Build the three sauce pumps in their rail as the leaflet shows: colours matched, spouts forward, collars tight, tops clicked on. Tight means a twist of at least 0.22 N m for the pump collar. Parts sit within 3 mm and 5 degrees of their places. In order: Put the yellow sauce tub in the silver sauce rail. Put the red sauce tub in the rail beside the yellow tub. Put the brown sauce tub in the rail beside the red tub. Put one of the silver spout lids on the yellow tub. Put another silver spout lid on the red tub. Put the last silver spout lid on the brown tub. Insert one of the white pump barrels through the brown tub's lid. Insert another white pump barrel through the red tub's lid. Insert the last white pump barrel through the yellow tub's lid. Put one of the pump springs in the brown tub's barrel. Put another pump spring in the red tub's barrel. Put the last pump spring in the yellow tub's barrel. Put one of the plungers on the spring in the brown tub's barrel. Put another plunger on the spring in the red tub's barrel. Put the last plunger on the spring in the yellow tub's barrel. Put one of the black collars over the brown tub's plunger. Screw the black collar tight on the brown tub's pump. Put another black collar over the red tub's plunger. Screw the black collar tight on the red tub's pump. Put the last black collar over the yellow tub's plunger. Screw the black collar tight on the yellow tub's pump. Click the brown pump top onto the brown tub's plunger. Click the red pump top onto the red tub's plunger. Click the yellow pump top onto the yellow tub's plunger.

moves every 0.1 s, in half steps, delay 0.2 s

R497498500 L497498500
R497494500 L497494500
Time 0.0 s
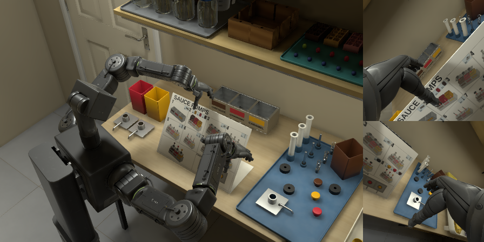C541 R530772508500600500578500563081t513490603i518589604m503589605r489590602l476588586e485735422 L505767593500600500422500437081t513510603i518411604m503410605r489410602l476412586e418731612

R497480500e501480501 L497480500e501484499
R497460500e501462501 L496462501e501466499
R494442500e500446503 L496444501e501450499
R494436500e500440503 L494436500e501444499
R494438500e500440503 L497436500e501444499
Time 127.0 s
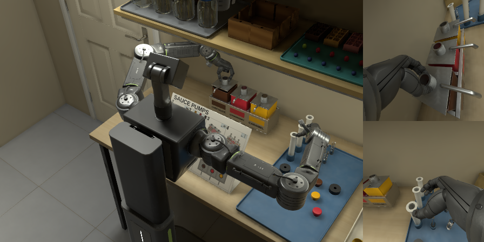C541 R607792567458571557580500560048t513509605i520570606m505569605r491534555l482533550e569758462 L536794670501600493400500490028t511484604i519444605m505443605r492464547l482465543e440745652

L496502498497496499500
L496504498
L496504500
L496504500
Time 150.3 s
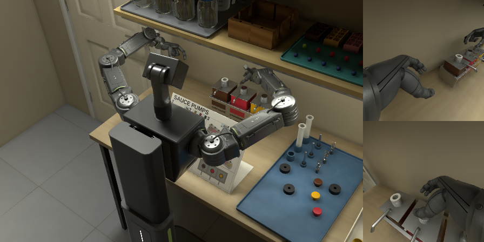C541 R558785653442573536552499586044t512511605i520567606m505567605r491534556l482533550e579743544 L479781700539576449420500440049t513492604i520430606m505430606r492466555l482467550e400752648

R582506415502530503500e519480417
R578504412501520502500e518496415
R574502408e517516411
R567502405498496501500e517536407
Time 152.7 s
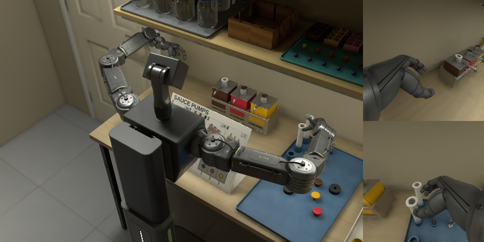C541 R617799580458571556580500560044t512511605i520567606m505567605r491534556l482533550e579757477 L479781700539577449420500440049t513492604i520430606m505430606r492466555l482467550e400752649

hold
hold
R499498498
hold
R497498499
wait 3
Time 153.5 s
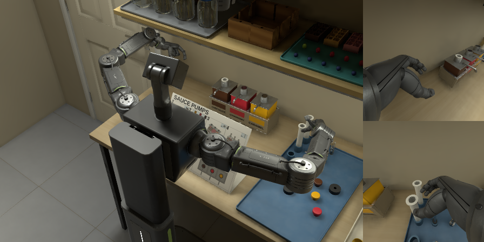C541 R616800581458571556580500560044t512511605i520567606m505567605r491534556l482533550e579757477 L479781700539577449420500440049t513492604i520430606m505430606r492466555l482467550e400752649

R497502502
R493508504
R491514508
R490518511502500499500
R489520513
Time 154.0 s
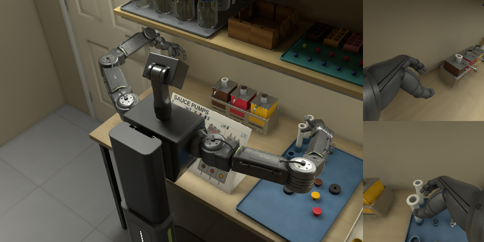C541 R616801581458571556580500560044t512511605i520567606m505567605r491534556l482533550e580757478 L479781700539577449420500440049t513492604i520430606m505430606r492466555l482467550e400752649

R489522513
R489520513
R490518515
R491514512
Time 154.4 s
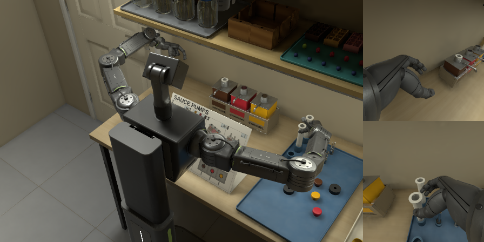C541 R614804584458571557580500560044t512511605i520567606m505567605r491534556l482533550e580758479 L479781700539577449420500440049t513492604i520430606m505430606r492466555l482467550e400752649

R493510509
hold
hold
hold
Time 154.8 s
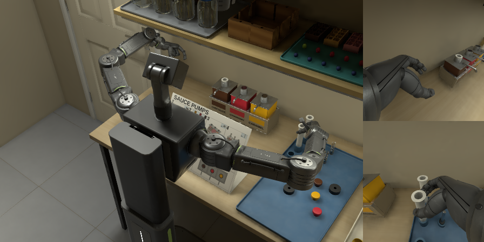C541 R613807586458571557580500560044t512511605i520567606m505567605r491534556l482533550e581758481 L479781700539577449420500440049t513492604i520430606m505430606r492466555l482467550e400752649

Rt500503500i500497500m500497500
Rt500505500i500494500m500495500
Rt500505500
Rt500505500i500494500m500495500
Rt500505500i500493500m500495500
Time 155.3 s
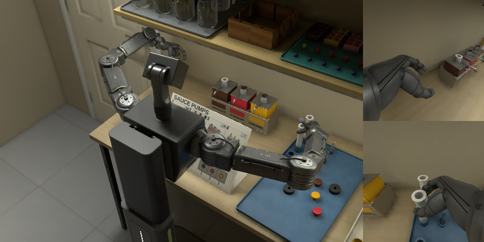C541 R613807586458571557580500560037t513514605i520563606m505564605r491534556l482533550e581758481 L479781700539577449420500440049t513492604i520430606m505430606r492466555l482467550e400752649

Rt500505500i500493500m500495500
Rt500505500i500493500m500495500
Rt500505500i500493500m500495500
Rt500501499i500498499m500495500
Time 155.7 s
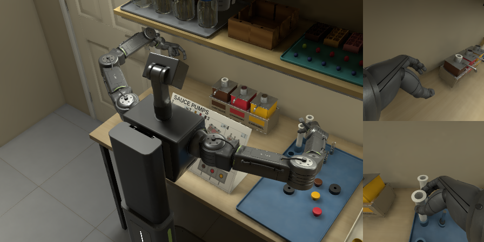C541 R613807586458571557580500560024t513520605i520555606m505558605r491534556l482533550e581758481 L479781700539577449420500440049t513492604i520430606m505430606r492466555l482467550e400752649

Rm500495500
Rm500495500
Rt500507499i499495499m500499499
R497498499t501515497i499492499m500497498r500500498l500500498
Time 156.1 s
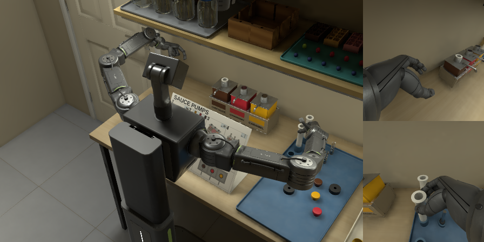C541 R613807586458571557580500560022t512519604i521554605m505553606r491534556l482533550e581758481 L479781700539577449420500440049t513492604i520430606m505430606r492466555l482467550e400752649

Rt502521494i498490497m500494496
Ri498489497m500492497r500500497l501500498
R499488498l501501498
R499470498m500492497r500500498
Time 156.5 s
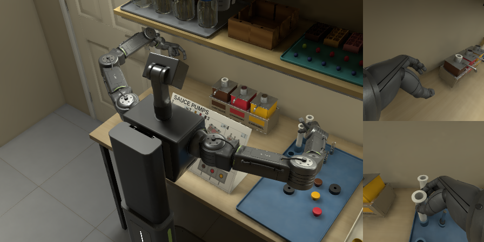C541 R613807586458571557580500560018t512522604i520553606m505553605r491534554l482533548e581758481 L479781700539577449420500440049t513492604i520430606m505430606r492466555l482467550e400752649

R496440498t502518495i498488496r500500498l500500498
R495410499r500500498l500500498
R487396501500496500500
R475396512500488500500r500500498l500500498
